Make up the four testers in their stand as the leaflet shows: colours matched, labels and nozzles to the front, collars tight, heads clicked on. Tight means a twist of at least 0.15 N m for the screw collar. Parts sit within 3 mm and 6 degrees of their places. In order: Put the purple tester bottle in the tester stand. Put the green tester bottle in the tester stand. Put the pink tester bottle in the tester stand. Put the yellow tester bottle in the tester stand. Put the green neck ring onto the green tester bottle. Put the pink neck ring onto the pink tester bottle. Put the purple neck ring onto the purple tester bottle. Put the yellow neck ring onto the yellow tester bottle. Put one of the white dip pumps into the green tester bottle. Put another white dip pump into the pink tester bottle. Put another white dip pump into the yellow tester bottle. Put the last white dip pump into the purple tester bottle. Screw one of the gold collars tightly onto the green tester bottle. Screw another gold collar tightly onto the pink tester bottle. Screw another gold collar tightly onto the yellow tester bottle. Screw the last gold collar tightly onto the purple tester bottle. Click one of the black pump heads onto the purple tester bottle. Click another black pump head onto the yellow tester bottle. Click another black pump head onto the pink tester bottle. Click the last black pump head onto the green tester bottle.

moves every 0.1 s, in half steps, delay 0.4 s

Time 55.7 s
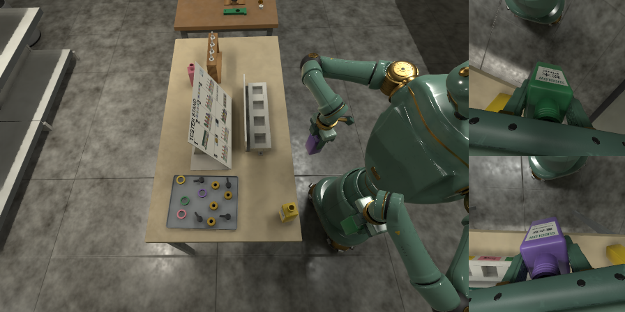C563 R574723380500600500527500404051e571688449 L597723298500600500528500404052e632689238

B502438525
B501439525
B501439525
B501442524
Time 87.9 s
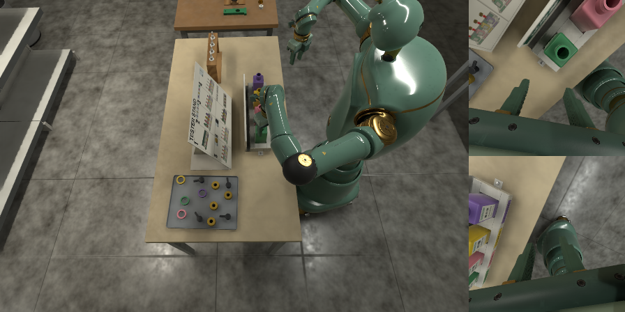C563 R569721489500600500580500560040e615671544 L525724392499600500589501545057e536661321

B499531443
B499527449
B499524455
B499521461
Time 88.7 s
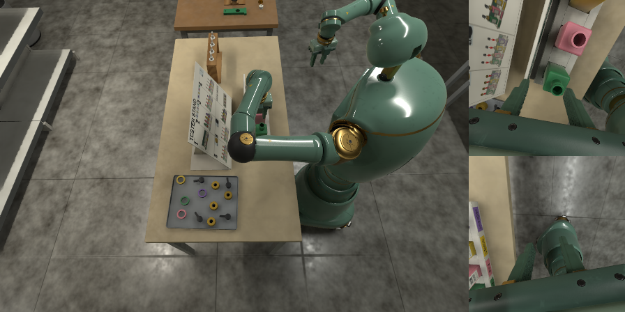C563 R592721483500600500597500526040e656671517 L516724410499600500600501509057e499661340

hold
hold
hold
hold
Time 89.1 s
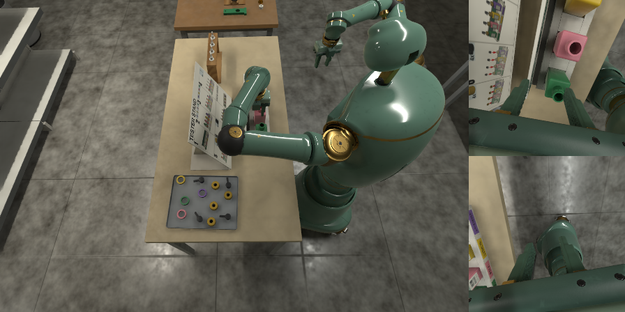C563 R597721480500600500598500518040e663671509 L515724413499600500600501501057e493661345

L496500486
L495502470
L489508444
L484512420500500500503
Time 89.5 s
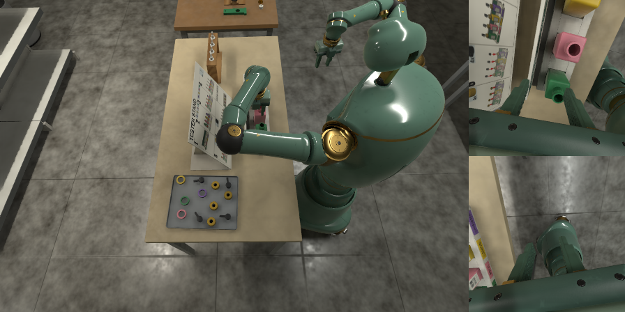C563 R597721480500600500598500518040e663671509 L515724414499600500600501500057e492661345

L482510408
L482508404500500500496
L482510402498500500500
L480510404
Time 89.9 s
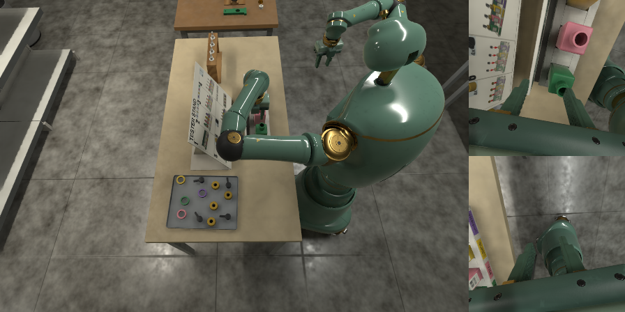C563 R597721481500600500598500518040e663671509 L513725407499600500600501500057e492662338

L480510404
L478512402
L480510402
L480508406498500500503
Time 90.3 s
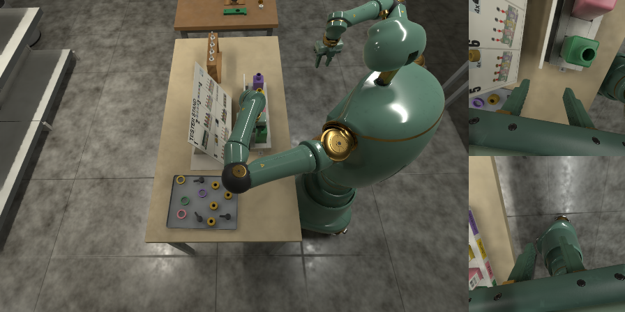C563 R597721480500600500598500518040e663671509 L509727387499600501600501500056e497668315

L474512409
L462516413498500500496e567536447
L447520427
L435526439
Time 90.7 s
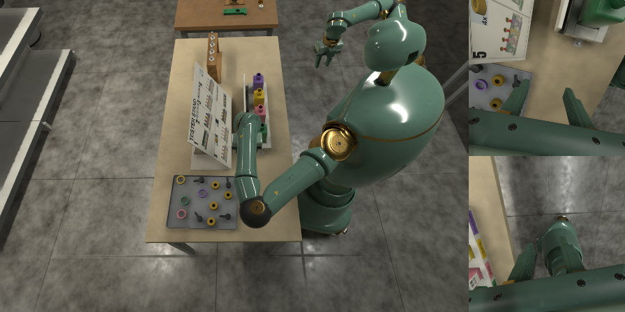C563 R597721480500600500598500518040e663671509 L504729365499600501600501500056e511677293

L423530450e508512498
L415534460
L409536472
L408534480
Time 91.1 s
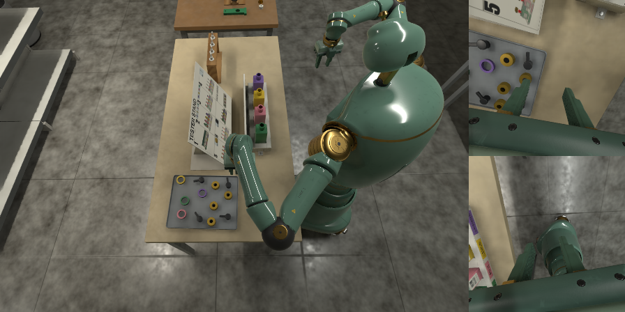C563 R597721480500600500598500518040e663672509 L496733347500600501600500500054e525684281

L408530482
L410530480
L410530478
L410532480
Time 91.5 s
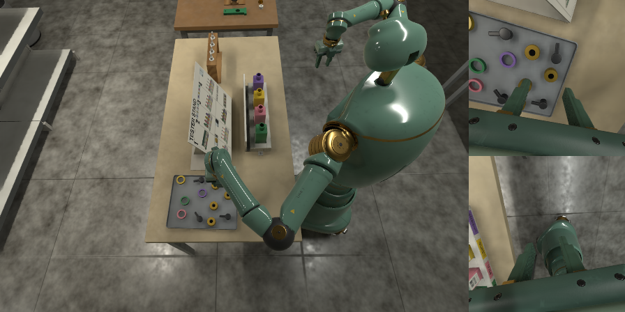C563 R597721480500600500598500518040e663671509 L478740338501600500600499500054e523685282

L412534486
L418534488
L436534493
L452534495
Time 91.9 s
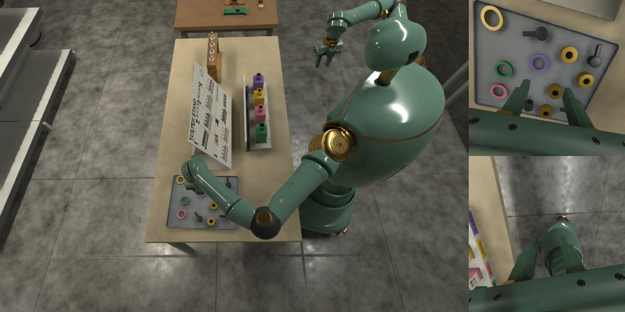C563 R597721480500600500598500518040e663671509 L459747334501600500600499500054e514681289

L468526497
L480516502e490510520
hold
hold
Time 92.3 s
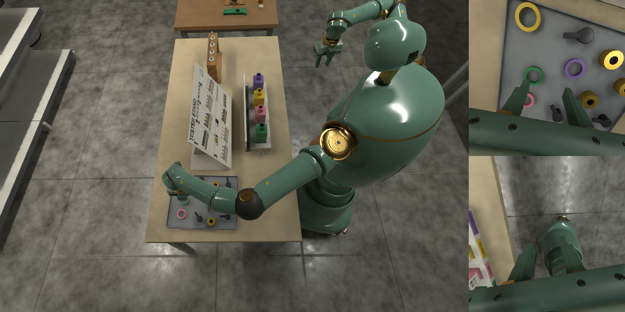C563 R597721480500600500598500518040e663671509 L442755332501600500600499500054e503677302

hold
L500500500
hold
L500504498
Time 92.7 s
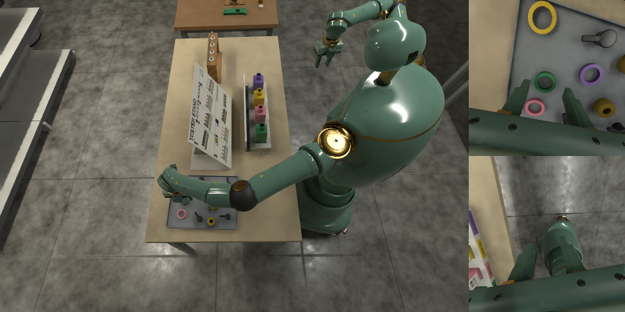C563 R597721480500600500598500518040e663671509 L437759331500600500600500500054e500678307

L500508498
L498516498
L498522498
L496524498
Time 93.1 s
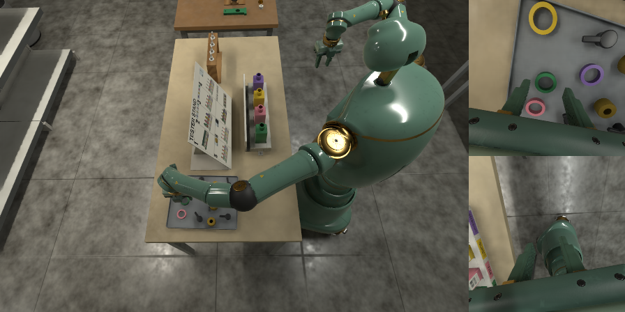C563 R597721480500600500598500518040e663671509 L437759332500600500600500500054e500678307

L496524496
L498518498
L500510500
L500504500
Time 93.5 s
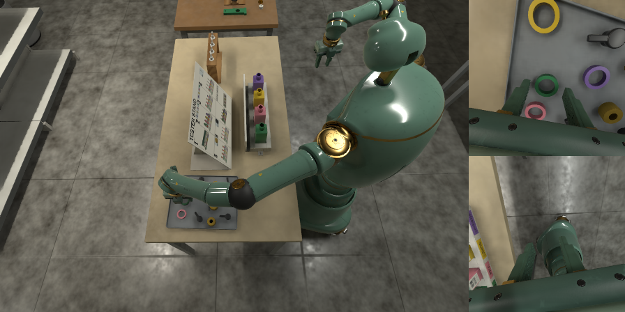C563 R597721480500600500598500518040e663671509 L437764331500600500600500500054e499679309

hold
hold
L500498498500500500495
hold
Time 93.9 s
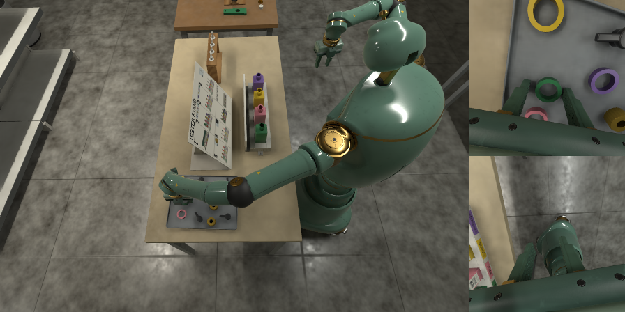C563 R597721480500600500598500518040e663671509 L436767331500600500600500500054e499681311

L502500500500500500495
L502500500
L500498500500500500495
hold
L500500500500500500495
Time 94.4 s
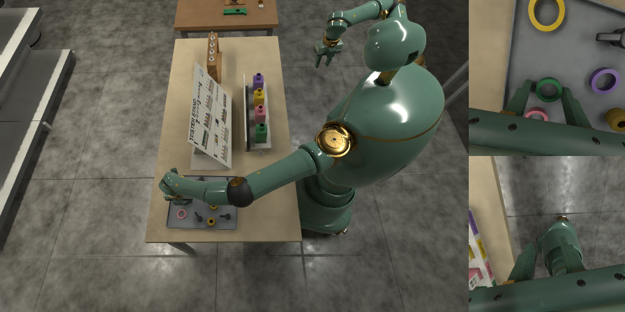C563 R597721480500600500598500518040e663671509 L436767331500600500600500500049e498681311

hold
hold
L502498500
hold
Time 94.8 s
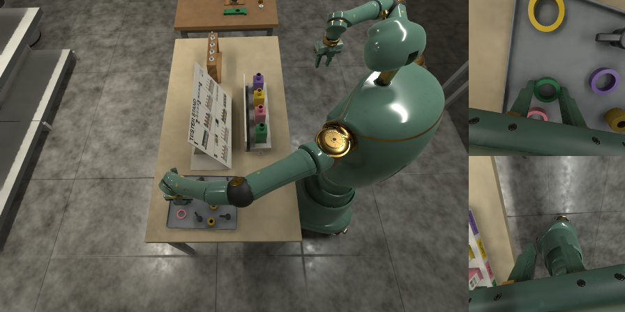C563 R597721480500600500598500518040e663671509 L436767331500600500600500500040e498681311

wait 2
L500486498
L502470500
L512446500
L528430503
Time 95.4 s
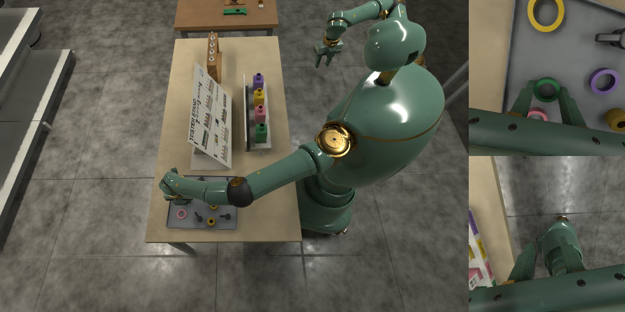C563 R597721480500600500598500518040e663671509 L436767331500600500600500500039e498681311

L554434507
L578446512
L588456512
L590460514
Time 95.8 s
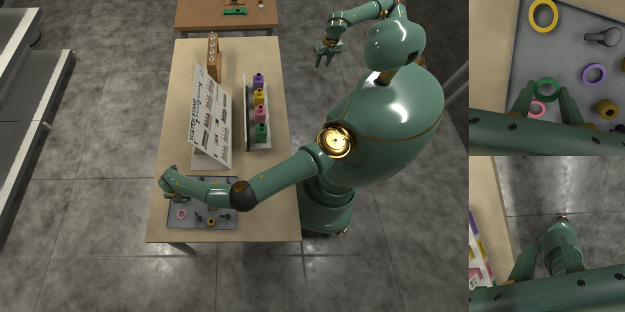C563 R597721480500600500598500518040e663671509 L438759331499600500600501500039e500679307

L590462514
L586462512
L586460514e541516467
L588458520
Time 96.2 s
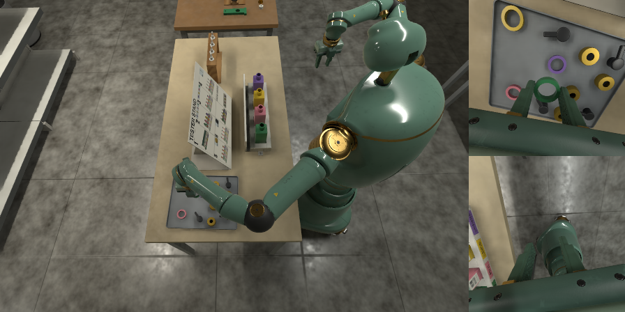C563 R597721480500600500598500518040e663671509 L454747333498600500600502500039e511679293

L583456532
L575458546
L565466561
L555472573
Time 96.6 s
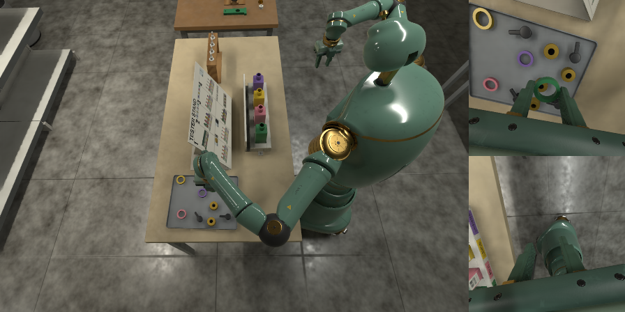C563 R597721480500600500598500518040e663671509 L473739336498600500600502500039e521682283

L546478581
L540480587
L536480591
L532482589e441474569
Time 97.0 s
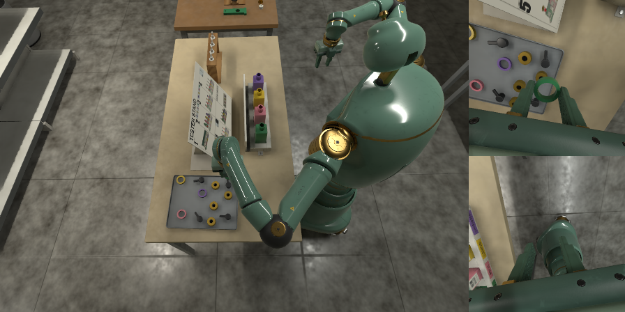C563 R597721480500600500598500518040e663672509 L488730348499600500600501500039e522681282

L532482591
L534484591e446470583
L542488587
L550488581
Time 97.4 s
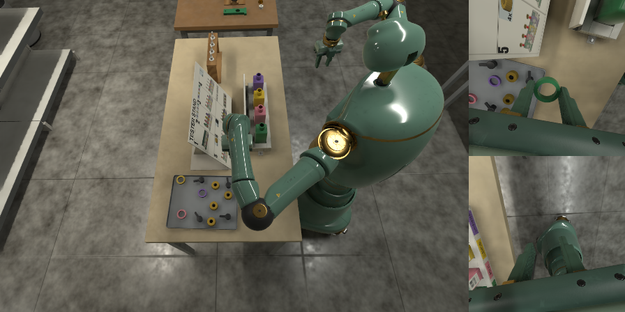C563 R597721480500600500598500518040e663672509 L496726367499600499600501500039e510677294

L560494577e468470587
L567498573
L567500569
L563504561
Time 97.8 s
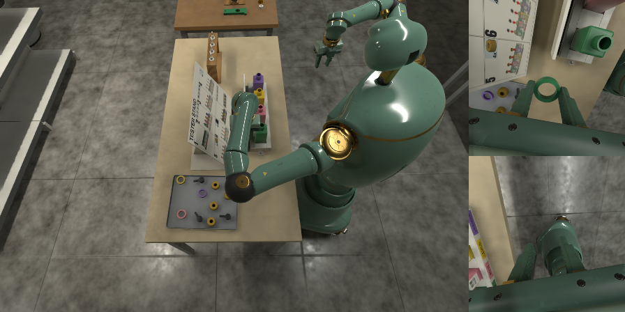C563 R597721480500600500598500518040e663671509 L505723386499600499600501500039e498670312

L541520537
L516532514
L502528504
L500516500
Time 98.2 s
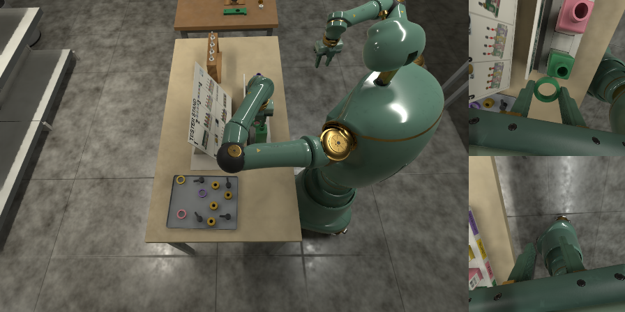C563 R597721481500600500598500518040e663671509 L518722402499600499600501500039e493664332

L502506500
hold
hold
hold
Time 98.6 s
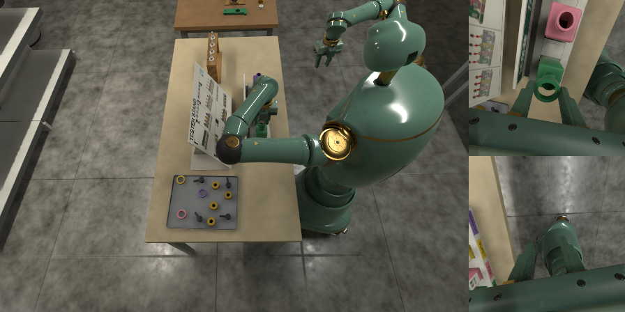C563 R597721480500600500598500518040e663671509 L522728405500600500600500500039e492666340

L502502498
L504504496
L506508496
L508512496
L506510496
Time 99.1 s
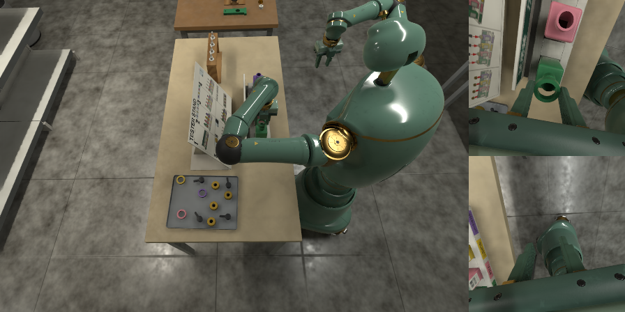C563 R597721480500600500598500518040e663671509 L522729405500600500600500500039e491666340

L504506498
hold
hold
hold
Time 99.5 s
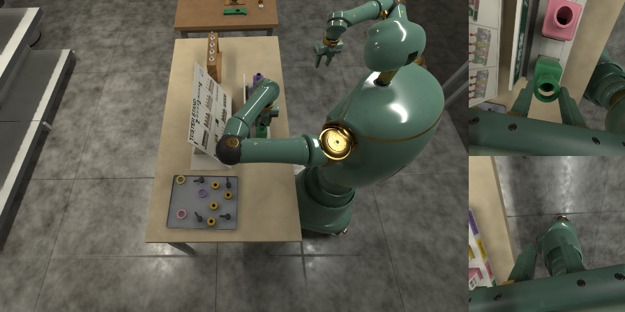C563 R597721480500600500598500518040e663671509 L523731405500600500600500500039e491667340

L500500500
L498500500
L498500500
L498500500
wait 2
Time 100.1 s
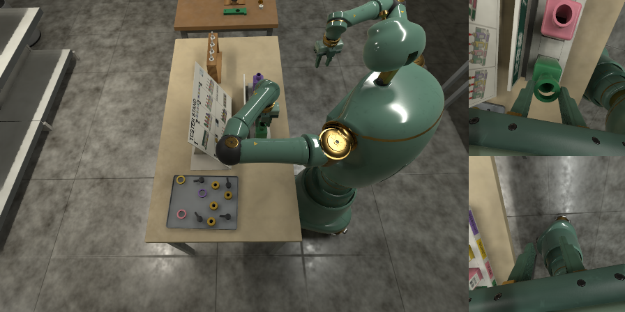C563 R597721480500600500598500518040e663671509 L524731405500600500600500500039e491668340

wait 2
L500502500
L500504500
L500504500
L502504500
hold
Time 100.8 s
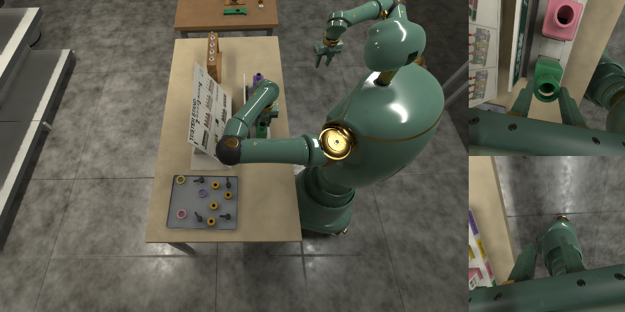C563 R597721480500600500598500518040e663671509 L523732405500600500600500500039e491668340

L500506498
hold
hold
hold
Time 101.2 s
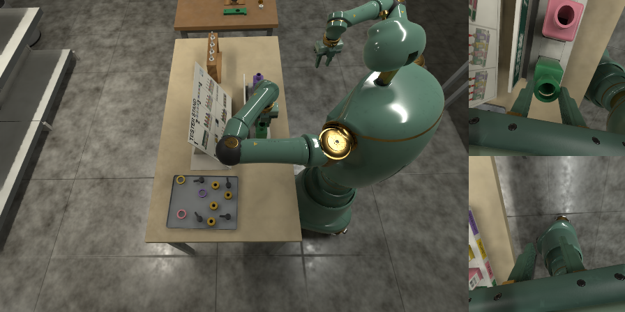C563 R597721480500600500598500518040e663671509 L523732405499600500600501500039e491668340

L502502500
hold
L502500502
hold
hold
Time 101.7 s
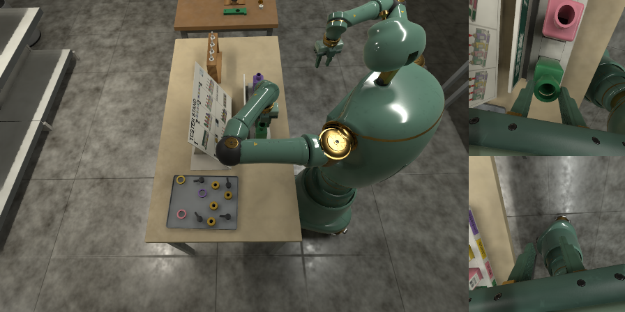C563 R597721480500600500598500518040e663671509 L523732405499600500600501500039e491669340

hold
hold
L500502500
L502504498
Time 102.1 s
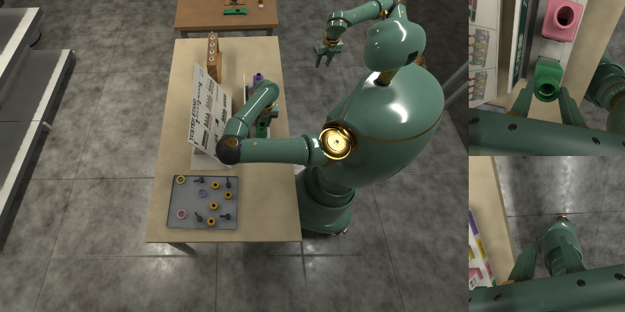C563 R597721480500600500598500518040e663671509 L523732405500600500600500500039e491668341

L502508498
L502510498
L502510500
L502508500
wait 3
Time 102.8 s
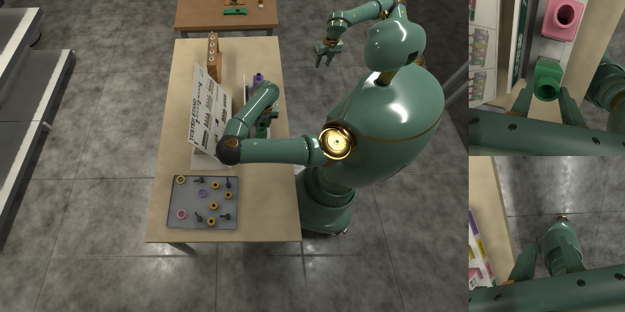C563 R597721480500600500598500518040e663671509 L523733405500600500600500500039e491669341

L500502500
hold
L500506498
L500508498
L500510498
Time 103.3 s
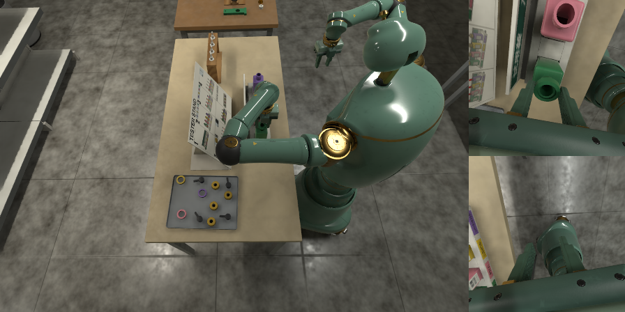C563 R597721480500600500598500518040e663671509 L523734405500600500600500500039e491670341

L500512498
L500512498
L500508500
L500506500
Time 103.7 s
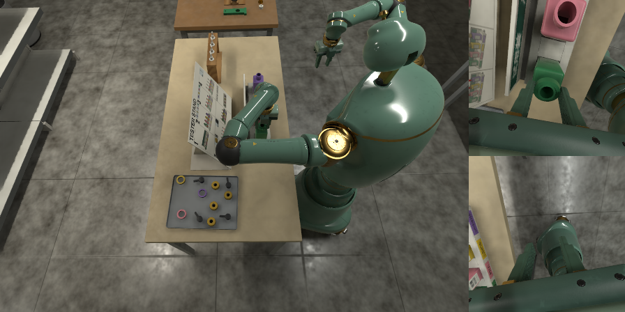C563 R597721480500600500598500518040e663671509 L523736405500600500600500500039e491670341

L500504500
hold
hold
L500502500500500500515
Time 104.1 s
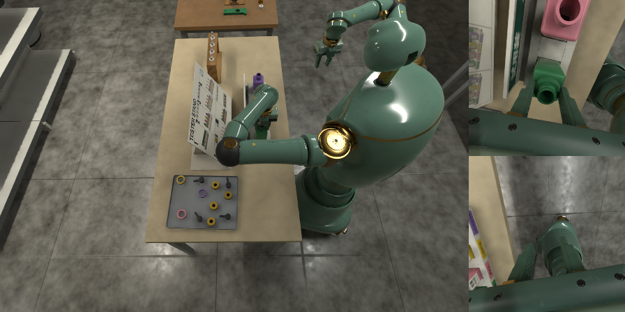C563 R597721480500600500598500518040e663671509 L523738405500600500600500500039e491672341

hold
hold
hold
hold
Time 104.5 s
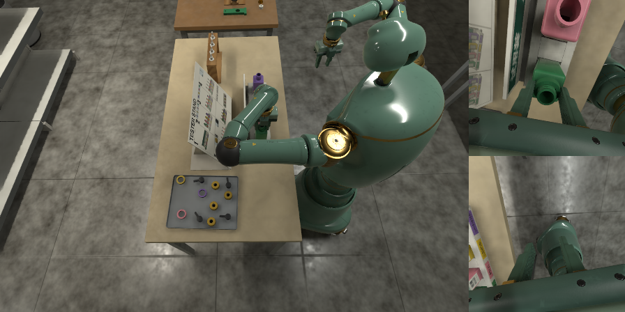C563 R597721480500600500598500518040e663671509 L523738405500600500600500500039e491672341

hold
L500484500
L500466500
L496440496
L486426486
L463444465
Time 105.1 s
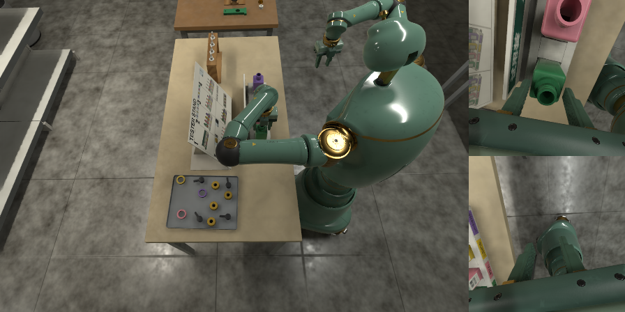C563 R597721480500600500598500518040e663671509 L523739405500600500600500500054e491672341

L441472445
L429488429
L428492421
L436500415
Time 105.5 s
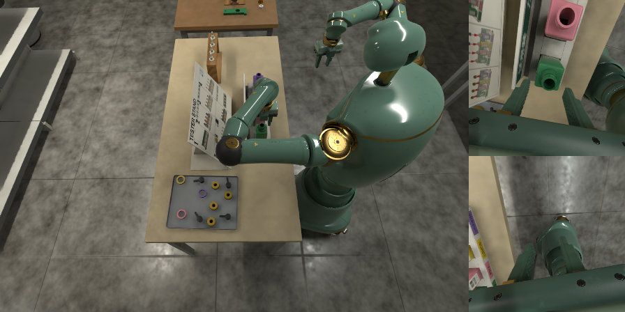C563 R597721481500600500598500518040e663671509 L522727404500600500600500500054e492666338

L446508411
L460510405
L472510403
L474512403
